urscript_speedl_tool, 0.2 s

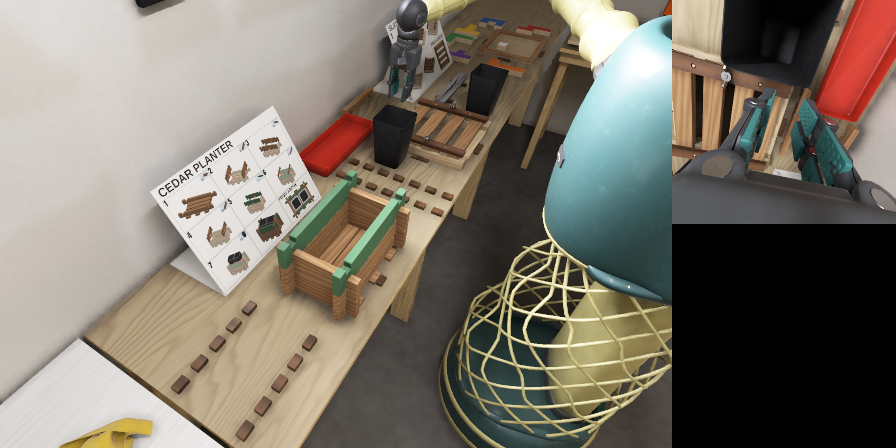R 203 654 1244, -3 100 1, -85 -3 53, 31. Camera 854, 0 71 71, 100 0 0

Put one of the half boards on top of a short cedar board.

speedl(in_tool([-0.123, 0.104, 0.128, 0.06, 0.00, 0.00]), a=5)
rq_move(184)
